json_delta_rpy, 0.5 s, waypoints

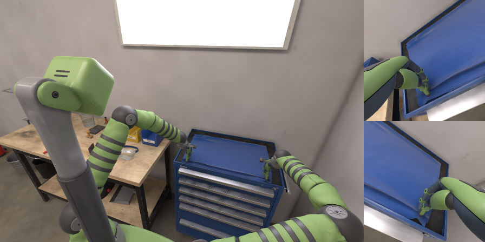R 677 -495 979, -7 0 -100, 100 0 -7, 0, tips 14 37 146, 24 45 141, 6 48 143. L 676 2 979, -7 0 -100, -100 0 7, 0, tips 14 -35 146, 22 -47 142, 6 -50 143. Camera -174 -262 1761, 83 29 -48, 33 -94 -1

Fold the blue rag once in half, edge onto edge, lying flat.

{"right": {"position": {"x": 25.6, "y": -0.7, "z": 42.3}, "rotation": {"roll": 0.0, "pitch": -4.3, "yaw": 0.0}, "thumb": {"thumb_x": 3.0, "thumb_y": 30.0, "thumb_z": -6.3}, "index": {"index_x": -5.1, "index_y": -14.4, "index_z": -5.8}, "middle": {"middle_x": 0.3, "middle_y": -11.1, "middle_z": -4.0}}, "left": {"position": {"x": 26.2, "y": -0.2, "z": 43.0}, "rotation": {"roll": -0.1, "pitch": -4.2, "yaw": -0.1}, "thumb": {"thumb_x": 3.1, "thumb_y": -30.5, "thumb_z": -5.4}, "index": {"index_x": -3.0, "index_y": 14.4, "index_z": -6.6}, "middle": {"middle_x": -0.5, "middle_y": 9.6, "middle_z": -4.2}}}
